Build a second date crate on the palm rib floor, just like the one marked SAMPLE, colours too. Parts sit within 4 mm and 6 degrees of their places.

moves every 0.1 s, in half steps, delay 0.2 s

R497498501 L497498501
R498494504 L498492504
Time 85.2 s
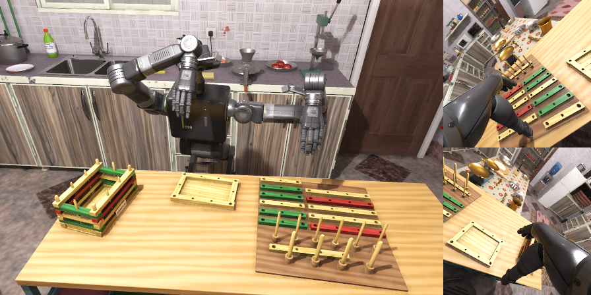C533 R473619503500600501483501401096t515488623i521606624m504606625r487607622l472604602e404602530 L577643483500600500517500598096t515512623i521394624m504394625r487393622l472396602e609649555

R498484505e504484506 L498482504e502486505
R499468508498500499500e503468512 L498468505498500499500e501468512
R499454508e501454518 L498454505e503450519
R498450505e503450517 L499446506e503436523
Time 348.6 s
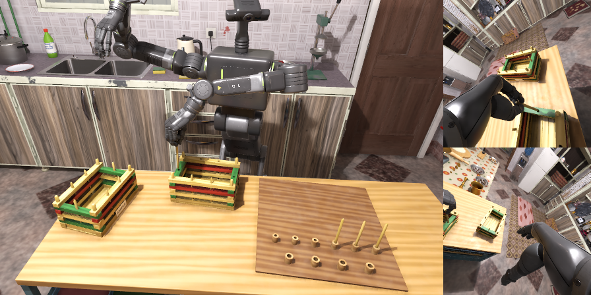C533 R401577541501600500461501408096t515488623i521606624m504606625r487607622l472604602e390589607 L460646485498600499591502540000t515463624i524449626m506449625r490459564l479461558e562586493

hold
L504498500
L504500500
L504506500e497498501
L504512502e495496502
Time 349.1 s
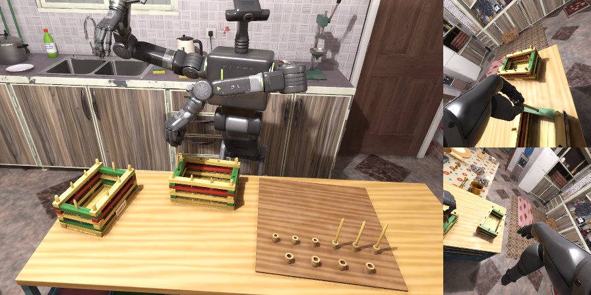C533 R401577541501600500461501408096t515488623i521606624m504606625r487607622l472604602e390589607 L460646485499600499591501541000t515463624i524449626m506449625r490459564l479461558e562586493

L502516501e493500501
L501516503e494506499
L502512501e494506499
Le496508498
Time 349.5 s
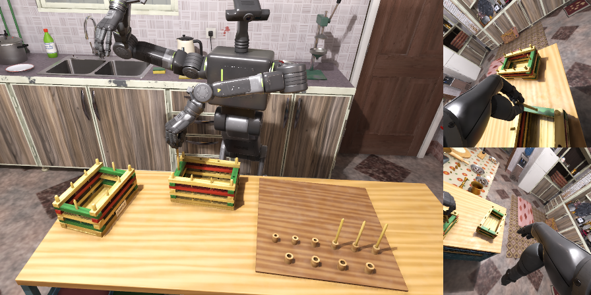C533 R401577541501600500461501408096t515488623i521606624m504606625r487607622l472604602e390589607 L460649485499600499591501540000t515463624i524449626m506449625r490459564l479461558e562586493

hold
hold
hold
L502518501
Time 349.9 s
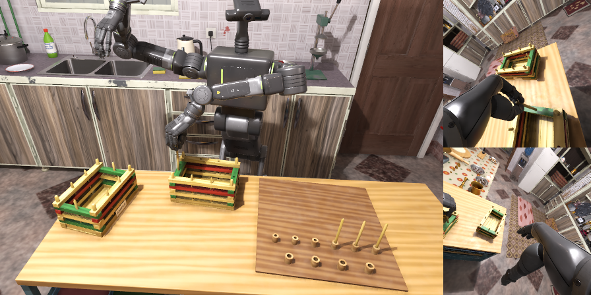C533 R401577541501600500461501408096t515488623i521606624m504606625r487607622l472604602e390589607 L460650485499600499591501540000t515463624i524449626m506449625r490459564l479461558e562588493

L502538501
L502554501
L500550500
L502546501e490520498
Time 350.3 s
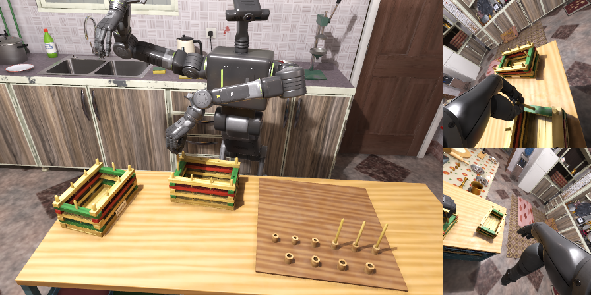C533 R401577541501600500461501408096t515488623i521606624m504606625r487607622l472604602e390589607 L460656485499600499591501541000t515463624i524449626m506449625r490459564l479461558e561590493

L502538501
L504530502
L504524502
L504520502
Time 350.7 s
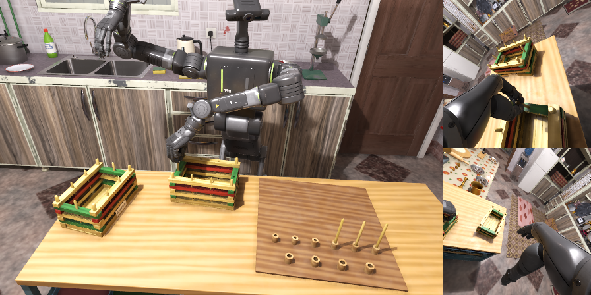C533 R401577541501600500461501408096t515488623i521606624m504606625r487607622l472604602e390589607 L460665485499600499591501541000t515463624i524449626m506449625r490459564l479461558e560594492

L502522501
L502514501
hold
hold
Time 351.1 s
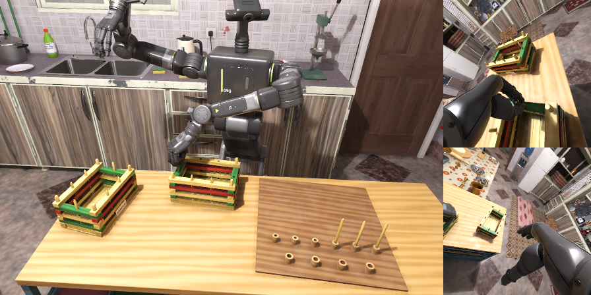C533 R401577541501600500461501408096t515488623i521606624m504606625r487607622l472604602e390589607 L460670485499600499591501541000t515463624i524449626m506449625r490459564l479461558e559598491

Lm500501500
Lt500501500i500497500m500497500
Lt500506500i502487502m500490500r500500501l500500501
Lt500509500i501486500m500485500r500500502
Lt500508500i499489499l500500501
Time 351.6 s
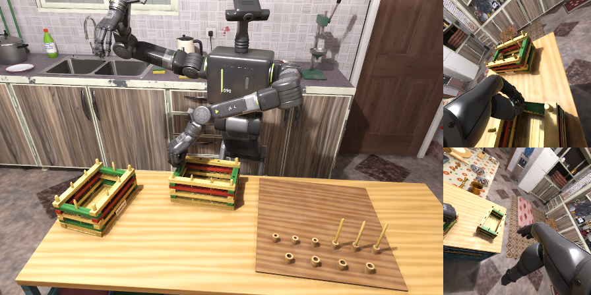C533 R401577541501600500461501408096t515488623i521606624m504606625r487607622l472604602e390589607 L460670485499600499591501541000t515463624i524448626m506448625r490459564l479461558e559598491

Lt500505500l500500501
hold
Li500499500
L502494501
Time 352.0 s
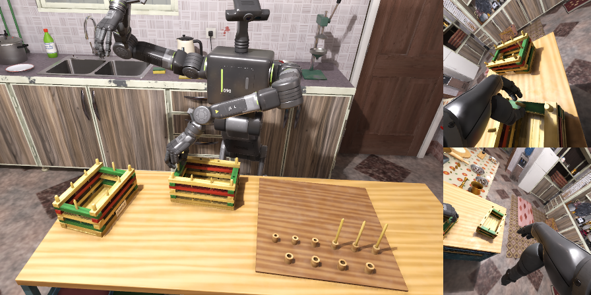C533 R401577541501600500461501408096t515488623i521606624m504606625r487607622l472604602e390589607 L460670485499600499591501541023t515472624i524434625m506434625r490459566l479461559e559598491

L502480501
L502462501
L503444499e502466505
L503440499e501462507
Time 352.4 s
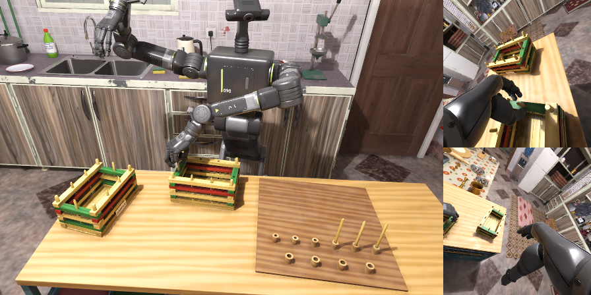C533 R401577541501600500461501408096t515488623i521606624m504606625r487607622l472604602e390589607 L460668485499600499591501541025t515473624i523434625m506433626r490459566l479461560e559598491

L504458500e502474505
L504484502e499494502
hold
hold
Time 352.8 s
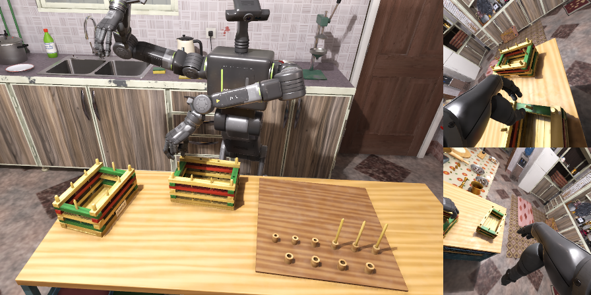C533 R401577541501600500461501408096t515488623i521606624m504606625r487607622l472604602e390589607 L460659485499600499591501541025t515473624i523434625m506433626r490459566l479461560e560591492

hold
L524498491500494500500
L549500478500488500500
L580500459500482500500
L602500447500478500500e581490494
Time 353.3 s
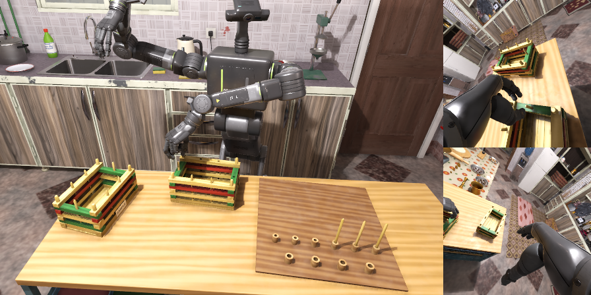C533 R400577541501600500461501408096t515488623i521606624m504606625r487607622l472604602e390589607 L461659485499600499591501542025t515473624i523434625m506433626r490459566l479461560e562591492

L617500438500474500500e597488499
L618498436500472500500e592492504
L617500438500472500500e593498508
L615498437501472498500e588500513
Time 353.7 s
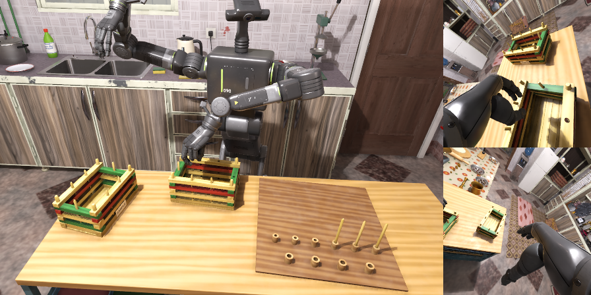C533 R401577541501600500461501408096t515488623i521606624m504606625r487607622l472604602e390589607 L480659474499600499584502555025t515473624i523434625m506433626r490459566l479461560e578590491

L617500438501472498500e584500518
L619500439500472500500e584504522
L619502439500472500500e581506525
L619502439500472500500e574510526
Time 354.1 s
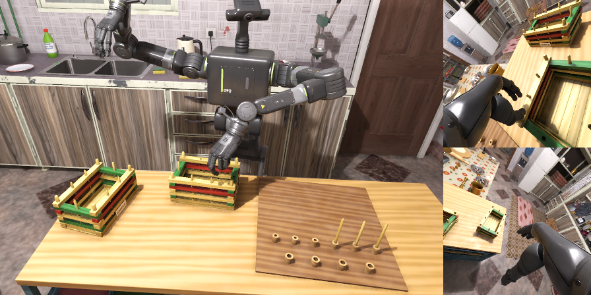C533 R401577541501600500461501408096t515488623i521606624m504606625r487607622l472604602e390589607 L503659461499600499571501570025t515473624i523434625m506433626r490459566l479461560e597590493

L619502439501472498500e568510528
L619502439501472498500e563508530
L618502436500472500500e555508529
L619500434500472500500
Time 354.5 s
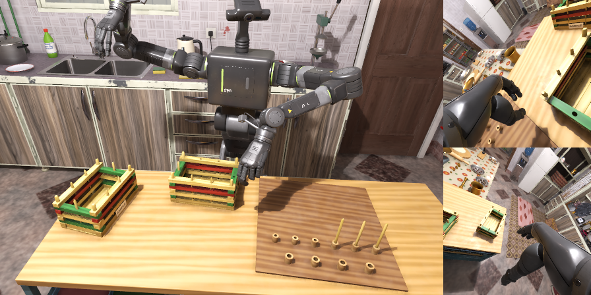C533 R401577541501600500461501408096t515488623i521606624m504606625r487607622l472604602e390589607 L527660449499600499556501583025t515473624i523434625m506433626r490459566l479461560e613592499

L615500437500472500500
L618500436501472498500
L618500436501474498500e527506518
L621498435500472500500
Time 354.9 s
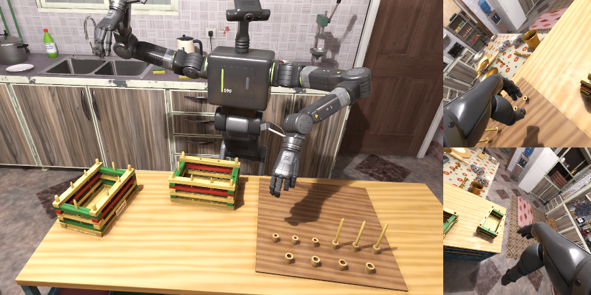C533 R401577541501600500461501408096t515488623i521606624m504606625r487607622l472604602e390589607 L551660435499600499538501592025t515473624i523434625m506433626r490459566l479461560e623594504

L618498436500472500500
L615502437500472500500
L607500442500474500500
L592500451500478500500e494504493
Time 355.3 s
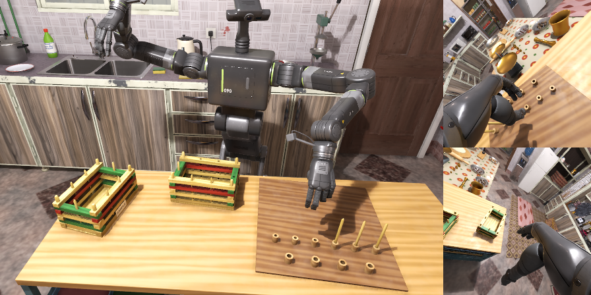C533 R401577541501600500461501408096t515488623i521606624m504606625r487607622l472604602e390589607 L575660422499600500520500598025t515473624i523434625m506433626r490459566l479461560e628596508

L563498467498484499500
L537496481
L517498492499496497500
hold
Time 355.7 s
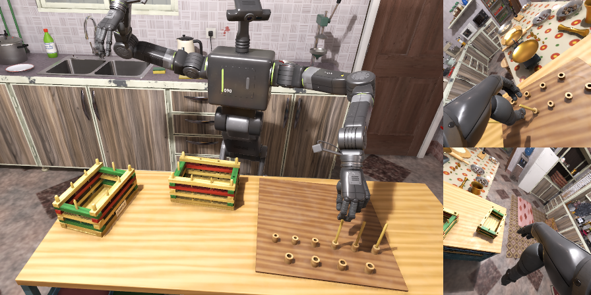C533 R401576541501600500461501408096t515488623i521606624m504606625r487607622l472604602e390589607 L594661412499600500505500600025t515473624i523434625m506433626r490459566l479461560e628598507

hold
hold
hold
L499498502
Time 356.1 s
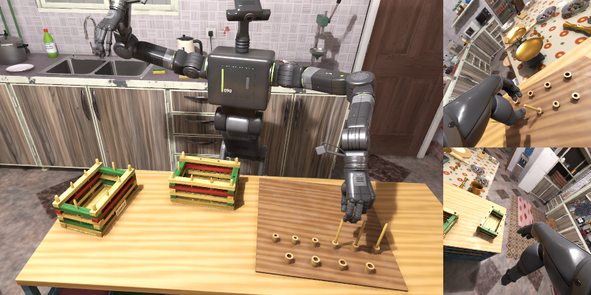C533 R401577541501600500461501408096t515488623i521606624m504606625r487607622l472604602e390589607 L596661411500600500503500600025t515473624i523434625m506433626r490459566l479461560e627598507

L497498501
hold
hold
hold
L501510503
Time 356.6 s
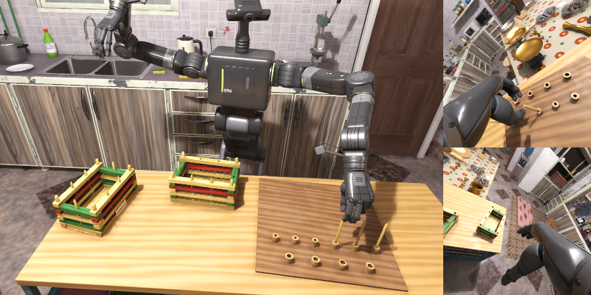C533 R401577541501600500461501408096t515488623i521606624m504606625r487607622l472604602e390589607 L595661411500600500503500600025t515473624i523434625m506433626r490459566l479461560e627598507

L502522505
L504528506
L503528503
L502528501
L500526500
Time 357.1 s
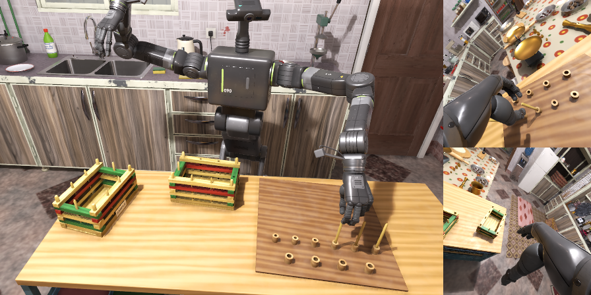C533 R401577541501600500461501408096t515488623i521606624m504606625r487607622l472604602e390589607 L596664412500600500503500600025t515473624i523434625m506433626r490459566l479461560e628599507

L500514500499500502500
hold
hold
Lt500497500i500502500m500503500
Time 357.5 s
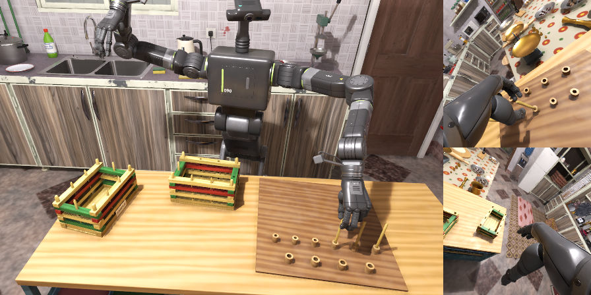C533 R401577541501600500461501408096t515488623i521606624m504606625r487607622l472604602e390589607 L596670412500600500503500600025t515473624i523434625m506433626r490459566l479461560e627602506

Lt500495500i500504500m500505500
Lt500495500i500504500m500505500
Lt500496500i500505500m500506500
Lt500496500i500505500m500506500
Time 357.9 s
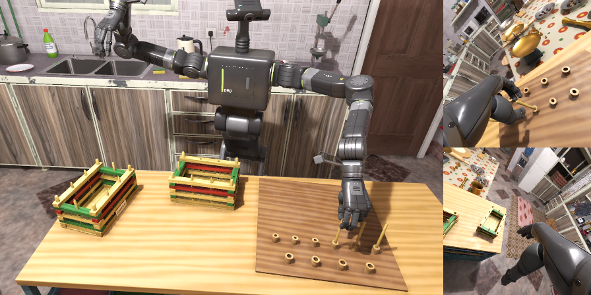C533 R401577541501600500461501408096t515488623i521606624m504606625r487607622l472604602e390589607 L596670412499600500503500600020t515471624i524435625m506436626r490459566l479461560e628602506

Lt500496500i500505500m500506500
Lt500496500i500505500m500506500
Lt500496500i500505500m500506500
Lt500496500i500505500
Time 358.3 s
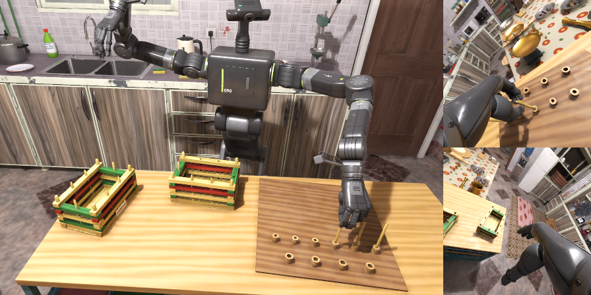C533 R401577541501600500461501408096t515488623i521606624m504606625r487607622l472604602e390589607 L596670412499600500503500600008t515465624i524441625m506443626r490459566l479461560e628602506

Lt500495500i500505500
Lt500499499i500501499m500501499l500500499
Lr500500499
hold
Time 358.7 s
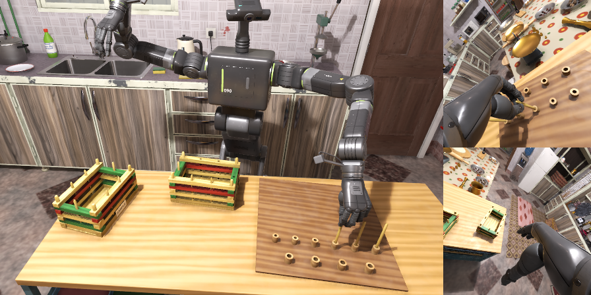C533 R401577541501600500461501408096t515488623i521606624m504606625r487607622l472604602e390589607 L596670412499600500503500600000t515462625i524446626m506448626r490459566l479461560e628602506

Lr500500499l500500499
hold
Lr500500499
hold
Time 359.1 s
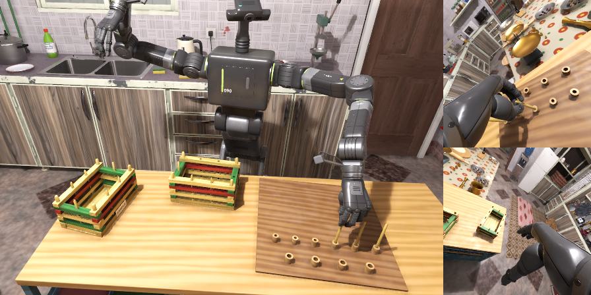C533 R401577541501600500461501408096t515488623i521606624m504606625r487607622l472604602e390589607 L596670412499600500503500600000t515463624i524446625m506449625r490459565l479461559e628602506

hold
L499468502
L496436505
L483406514500504500500e511464516
L465402530500510500500e512458518
L435422552500522500500e516464523
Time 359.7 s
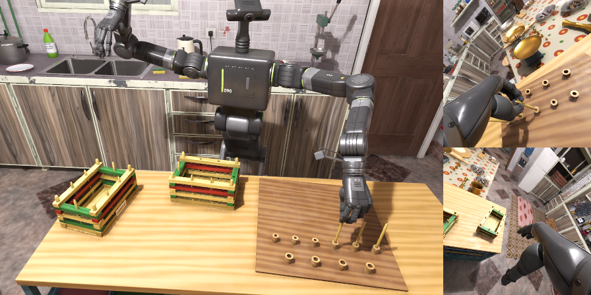C533 R401577541501600501461501408096t515488623i521606624m504606625r487607622l472604602e390589607 L595664412499600500503500600000t515463624i524446625m506449625r490459564l478461558e628600507

L411456572500530500500
L398478582500534500500
L396486583502534501500
L395486580502534501500e496486500
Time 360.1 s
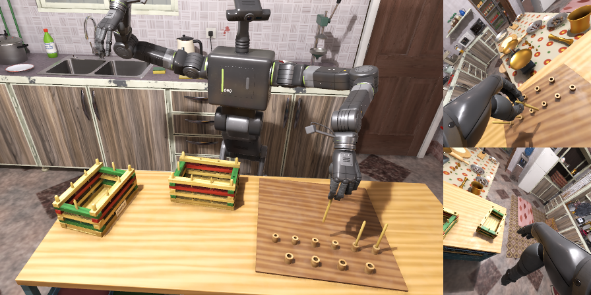C533 R401576542501600500461501408096t515488623i521606624m504606625r487607622l472604602e390589607 L583649421499600499516501599000t515463624i524446625m506449625r490459564l478461558e632593511

L393486579502534501500
L393484579500534500500
L394484582500534500500
L395486580502534501500e472478483
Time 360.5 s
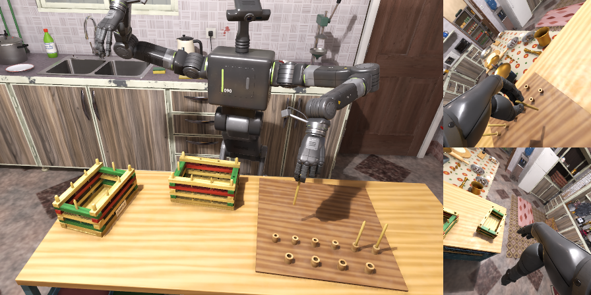C533 R401577541501600501461501408096t515488623i521606624m504606625r487607622l472604602e390589607 L562646438500600499539501592000t515463624i524446625m506449625r490459564l478461558e632591512

L392488581502534501500e460476476
L395484580502534501500e457478474
L396484581501534503500e452476474
L396484581501534503500
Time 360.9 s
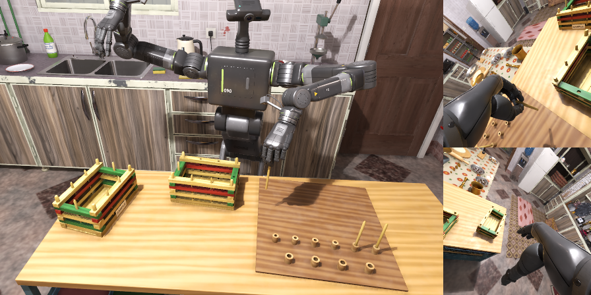C533 R401577542501600500461501408096t515488623i521606624m504606625r487607622l472604602e390589607 L540643454500600500560501580000t515463624i524446625m506449625r490459564l478461558e626587509

L397484579499532502500
L395484580500534500500
L394484582500534500500e420474473
L395484580502534501500e412474476
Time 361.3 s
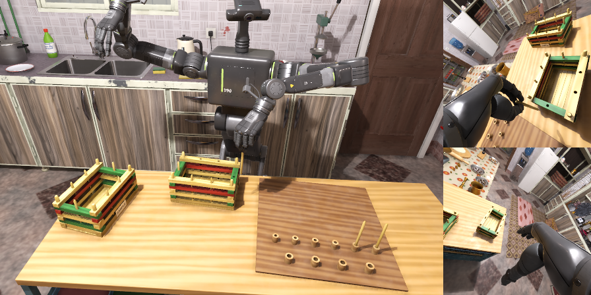C533 R401577542501600500461501408096t515488623i521606624m504606625r487607622l472604602e390589607 L519640471499600500577501564000t515463624i524446625m506449625r490459564l478461558e615582503

L398486577499534502500e413480479
L400486578499534502500e410486482
L409494573501532503500e412492485
L435512552502522501500e433504488
